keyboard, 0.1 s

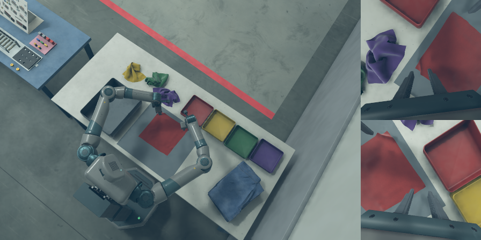R 159 2098 687, -2 100 8, 97 0 23, 47. L -65 2099 837, 8 100 2, 14 0 -99, 47. Base. Camera 2976, 5 94 34, 100 -5 0

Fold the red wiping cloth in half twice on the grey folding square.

R> a5 r1 s6 q3 L> a6 r1 s6 e3
